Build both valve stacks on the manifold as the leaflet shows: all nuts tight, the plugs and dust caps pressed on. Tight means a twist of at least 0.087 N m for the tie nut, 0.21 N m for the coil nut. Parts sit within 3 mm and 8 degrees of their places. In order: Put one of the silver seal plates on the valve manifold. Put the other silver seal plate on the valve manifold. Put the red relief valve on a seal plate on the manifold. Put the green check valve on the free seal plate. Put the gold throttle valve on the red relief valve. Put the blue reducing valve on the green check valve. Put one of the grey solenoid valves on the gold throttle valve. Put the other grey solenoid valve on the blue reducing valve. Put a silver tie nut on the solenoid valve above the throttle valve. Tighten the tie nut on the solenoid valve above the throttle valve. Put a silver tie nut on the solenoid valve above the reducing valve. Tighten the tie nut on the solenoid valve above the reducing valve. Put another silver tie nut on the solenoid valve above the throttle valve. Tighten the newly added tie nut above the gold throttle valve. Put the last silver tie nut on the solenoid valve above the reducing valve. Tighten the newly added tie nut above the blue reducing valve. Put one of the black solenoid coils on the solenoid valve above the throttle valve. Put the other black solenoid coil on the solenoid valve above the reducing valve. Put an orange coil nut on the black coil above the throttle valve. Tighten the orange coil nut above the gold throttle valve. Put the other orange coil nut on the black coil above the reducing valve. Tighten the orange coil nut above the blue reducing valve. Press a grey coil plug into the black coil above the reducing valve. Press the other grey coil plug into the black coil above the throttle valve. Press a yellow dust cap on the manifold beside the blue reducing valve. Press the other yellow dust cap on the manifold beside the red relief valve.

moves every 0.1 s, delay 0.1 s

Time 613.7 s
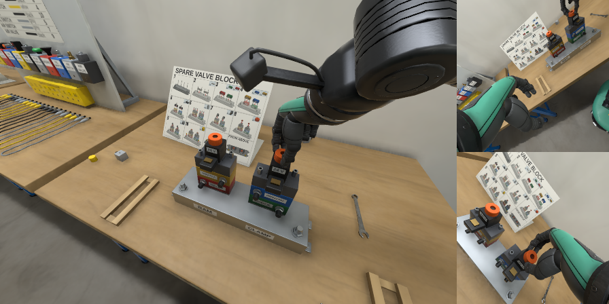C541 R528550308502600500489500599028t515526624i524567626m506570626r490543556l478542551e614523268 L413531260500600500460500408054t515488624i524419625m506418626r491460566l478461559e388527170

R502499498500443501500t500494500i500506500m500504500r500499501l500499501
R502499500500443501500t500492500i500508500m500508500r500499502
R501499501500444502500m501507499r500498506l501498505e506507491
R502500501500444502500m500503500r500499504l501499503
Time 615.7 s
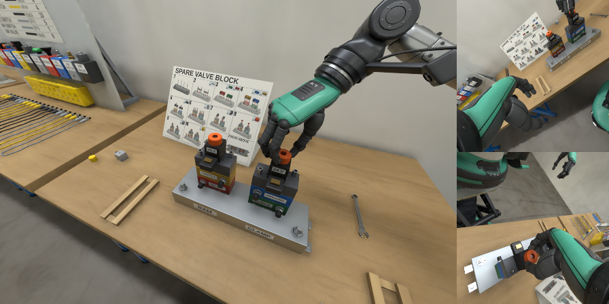C541 R529550308500600501401500483023t515529623i523567624m506568624r490540563l479539556e615531269 L413531260500600500460500408054t515488624i524419625m506418626r491460566l478461559e387527170

R498499499500556500500r500500497l500500498
R498499499500556500500t505533486i498484495r500500497l500500498e507491488
R498500499501556500500t505531487i498485495m499484494l500500498
R498500500501556499500t505530488i498486496r500501498l500501498
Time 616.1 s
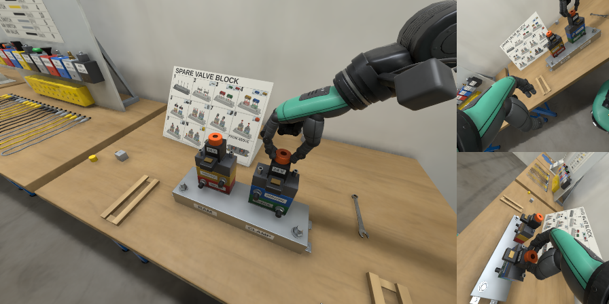C541 R529550308500600500426500567023t513529624i523566625m506568625r490540559l479540553e620527260 L413531260500600500460500408054t515488624i524419625m506418626r491460566l478461559e387527170

R498499500500557499500t505529489i498487496m500485494
R499499501500557499500t505528489r500501499e469477537
R499499501501552498500t504521493i499490497m500489496
R499499500501530498500t501508498i500496499m499496499
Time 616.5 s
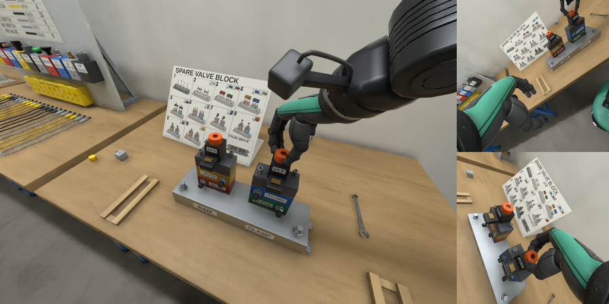C541 R528550308499600500497500600023t514529624i523566625m506568625r490541557l479541552e610520273 L413531260500600500460500408054t515488624i524419625m506418626r491460566l478461559e387527170

R500499500500502498500t499500500i500501500m499500500
R501499499499473499500t500499500m499501500
R502500498499453500500t501499500i500502500m500502500
R502500498500445500500t500498500i500502500m500502500
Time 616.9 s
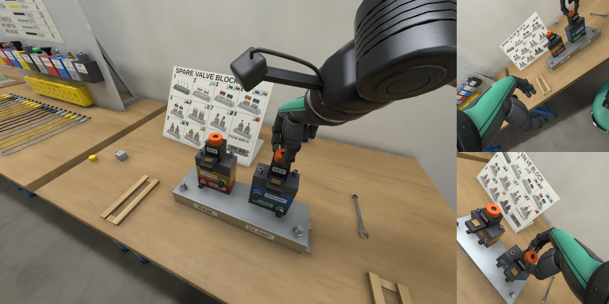C541 R528550308501600500489500599027t514527624i523568625m505570625r490541557l479541552e615523268 L413531260500600500460500408054t515488624i524419625m506418626r491460566l478461559e388527170

R502500499500443500500t500493500i500506500m500505500r500499502l500499501
R502500500500443501500t501491500i500508500m501509500l501498503e514511478
R502499501500443502500m501507500r500499506l500499505
R502499501500444502500i500503500m501502500r500500504
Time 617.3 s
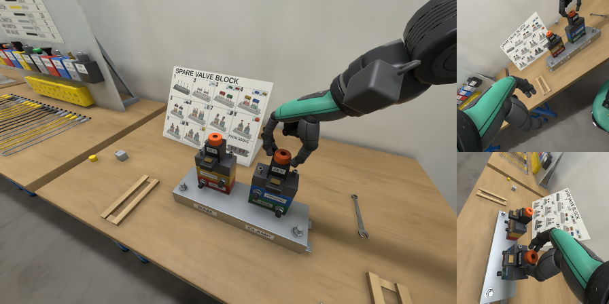C541 R528550308502600501427501568038t514521624i523573625m505575625r491540559l479540553e620528260 L413531260500600500460500408054t515488624i524419625m506418626r491460566l478461559e387527170

R502500501500443501500m500498500l500499503
R501500501499443500500r500500502l500500502e483502529
R501500502499443500500t500502500i500498500m500498500r499500504l500500503
R500500502499443500500t501504500i500499500r499500503
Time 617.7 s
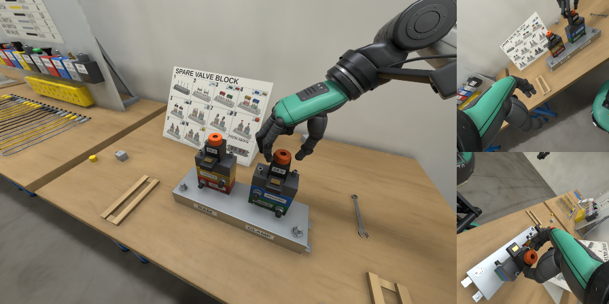C541 R529550308500600502401500484044t515518624i523576625m506577625r491540563l478539558e614530270 L413531260500600500460500408054t515488624i524419625m506418626r491460566l478461559e387527170

R500500501499443500500t501512499i500495500m500495499r500501500l501500500
R500500501499443500500t500503500m500496500r500500501l501500500e462499537
R500500501499447500500t500504500i500494500m500493500
Rm500491501r500500501l500500501
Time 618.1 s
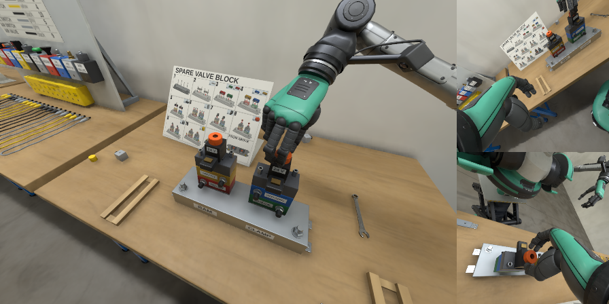C541 R529549308498600501443499418032t515525624i523572625m506572625r490540566l479539559e600530284 L413531260500600500460500408054t515488624i524419625m506418626r491460566l478461559e387527170

R500499500500498499500i500496500m500496500
R501500499500527499500t500502501i500496500m501500500
R501500498500546499500t500503500i500501500m500501499e533500472
R501500498500555500500t500505499i500498500m500495499
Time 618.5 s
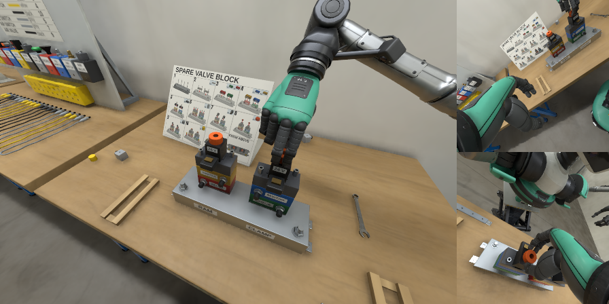C541 R529549308499600501436500423028t515525624i524568625m506569626r490540566l479539560e605530280 L413531260500600500460500408054t515488624i524419625m506418626r491460566l478461559e388527170

R500500498500556500500t502519494i499491497m499487496r500500497l500500498
R499499498500557500500t504531488i498483495m499481493l501500497e531495460
R499499498500557500500t505534486i498482494m499481492r500500497
R499499498501557500500t504534485m500480491r500500497l501501497
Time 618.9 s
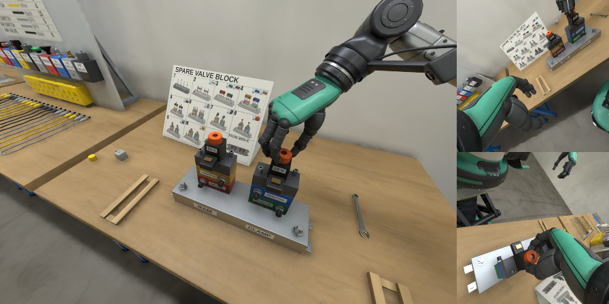C541 R529550308500600501400500493023t515528624i524566625m506567625r490540564l479539557e618529265 L413531260500600500460500408054t515488624i524419625m506418626r491460566l478461559e387527170

R499499499501556500500t504534485r500500497
R498499499500556500500t504533486r500500497l500500498
R498499499500557500500t504530488i497486496m498481493r500500497l500500498
R498499499501557500500t504527490i497488497m498483494l500500498e489486516
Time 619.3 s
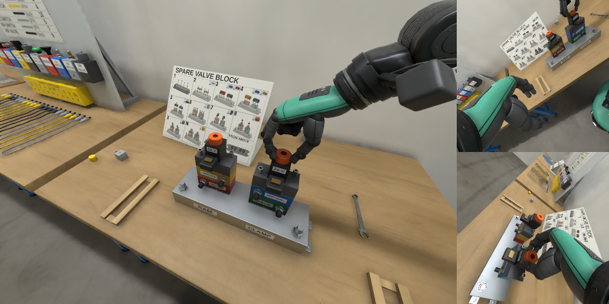C541 R529550308501600500426500567023t515529624i525565625m507567625r490540560l479540555e620527260 L413531260500600500460500408054t515488624i524419625m506418626r491460566l478461559e387527170

R498499500501557499500t504525491i497489497m499485494r500501497l500501498
R499500500500557499500t503522493i498490497m500486495l500501498e470477536
R499500501501554499500t502519494i499491497m500487495
R499499500501535498500t502518494m500488495r499501499l500501499
